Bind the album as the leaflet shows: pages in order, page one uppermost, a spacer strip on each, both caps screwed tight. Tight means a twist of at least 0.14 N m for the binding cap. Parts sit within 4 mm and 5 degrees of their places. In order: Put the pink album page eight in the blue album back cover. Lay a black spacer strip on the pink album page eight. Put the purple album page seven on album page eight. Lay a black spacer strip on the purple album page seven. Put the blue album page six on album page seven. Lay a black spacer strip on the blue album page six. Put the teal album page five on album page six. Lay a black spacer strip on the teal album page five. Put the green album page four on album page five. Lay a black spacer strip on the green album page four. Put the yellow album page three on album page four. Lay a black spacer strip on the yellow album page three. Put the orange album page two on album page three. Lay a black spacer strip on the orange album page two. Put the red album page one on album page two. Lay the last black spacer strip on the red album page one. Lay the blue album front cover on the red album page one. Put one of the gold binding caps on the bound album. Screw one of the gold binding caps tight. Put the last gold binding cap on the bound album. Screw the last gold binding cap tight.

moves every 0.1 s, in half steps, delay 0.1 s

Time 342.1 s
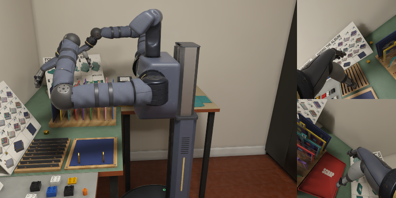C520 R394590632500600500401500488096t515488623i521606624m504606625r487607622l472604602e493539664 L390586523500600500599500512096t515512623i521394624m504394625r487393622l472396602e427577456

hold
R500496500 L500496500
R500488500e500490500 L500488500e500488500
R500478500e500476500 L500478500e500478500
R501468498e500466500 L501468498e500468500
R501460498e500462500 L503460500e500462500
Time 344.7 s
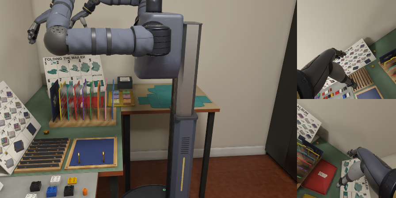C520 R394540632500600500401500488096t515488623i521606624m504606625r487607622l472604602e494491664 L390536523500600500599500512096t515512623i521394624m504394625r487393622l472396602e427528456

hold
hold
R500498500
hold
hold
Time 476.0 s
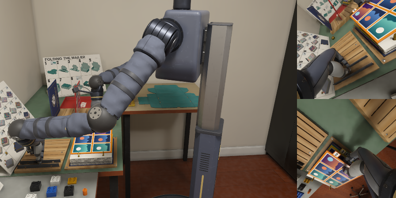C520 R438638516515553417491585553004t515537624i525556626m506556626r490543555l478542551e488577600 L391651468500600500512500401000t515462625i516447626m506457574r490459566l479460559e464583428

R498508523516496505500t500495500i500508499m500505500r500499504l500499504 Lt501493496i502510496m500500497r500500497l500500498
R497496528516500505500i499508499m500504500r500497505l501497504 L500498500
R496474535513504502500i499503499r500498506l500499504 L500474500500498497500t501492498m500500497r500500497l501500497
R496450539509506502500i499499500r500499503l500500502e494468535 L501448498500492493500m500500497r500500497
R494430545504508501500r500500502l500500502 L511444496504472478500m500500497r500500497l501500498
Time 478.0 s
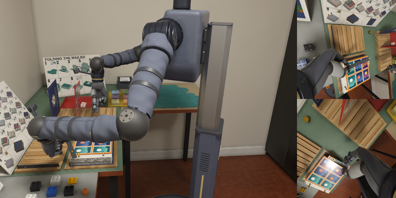C520 R435620534510567426492574566017t515531624i523563625m506563625r490540566l479539559e486565613 L421627466544536582564423498000t515461624i517448625m507455563r490457556l478459551e492575403

L566516499508442443500
L564518501508442443500
L563518502506442445500
L560518503505446446500
L543526502504460461500
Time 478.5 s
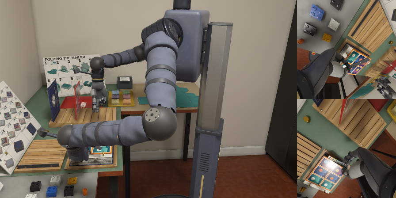C520 R435620534510567426492574566017t515531624i523563625m506563625r490540566l479539559e486565613 L437630467505516599511402515000t515461624i517448625m507455563r490457556l478459551e510571397

L525534504502478477500
R500500500 L510532503503492490500t503492498
L503522500
L500514500500500500500
L502510501
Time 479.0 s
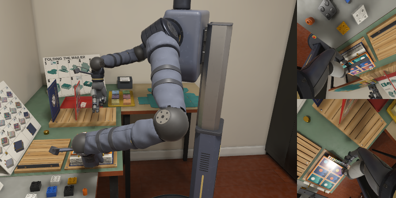C520 R435620534510567426492574566017t515531624i523563625m506563625r490540566l479539559e486565613 L443637467488513598488401512000t516461624i517448625m507455563r490457556l478459551e516572398

L502506501
L500504500
hold
hold
hold
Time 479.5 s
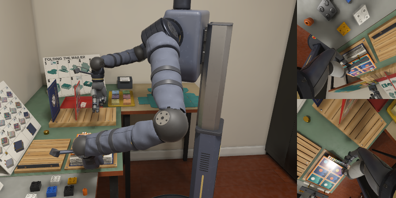C520 R435620534510567426492574566017t515531624i523563625m506563625r490540566l479539559e486565613 L443639467488514598488401512000t516461624i517448625m507455563r490457556l478459551e516573399

R494484505507494508500m500499500 L500500500494500501500
R484466511514486518500t500505499i500498499m500497499r500500498l500500499 L500502500490500500500
R480448517521476526500t499500500i500499500m500499500r500500501l500500501 L499504502488500499500
R477438520526470532500t500504499i500498500m500498499r500500499l500500499e479446512 L499504502488502499500
R474434521529468534500t501505499i500497500m500497499r500500497l500500497e477440510 L502502501488502499500
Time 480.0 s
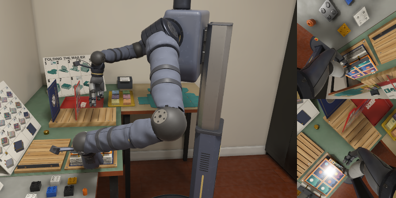C520 R432612537508577436472563572013t515533623i523562625m506561625r490540566l479539559e484560614 L443640467488521597488403519000t516461624i517448625m507455563r490457556l478459551e514572398

R474434521529468534500t500499501i500499500m500500501r500500501l500500501e482444511 L502502501490500497500
R474436521526468535500t500499500m500499500r500500501l500500501e488446513 L502506501494500498500
R474440525528466533500t499497502m500502501r500500502 L499508502
R470450533527462530500t500498501l501500501 L499508502
R467462540525460526500
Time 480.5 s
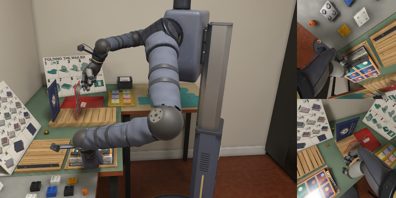C520 R424596545497592460433528569012t515533624i523561625m506560625r490540566l478539559e480545618 L443642468489526596487404525000t516461624i517448625m507455563r490457556l478459551e512571397

R464474548524458521500 L501502498
R462486557522456517500 L501502498
R462498564522456511500
R461506568521454508500e530478537 L502502501497500500500
R459510572521454506500e528476533 L500506500496500499500
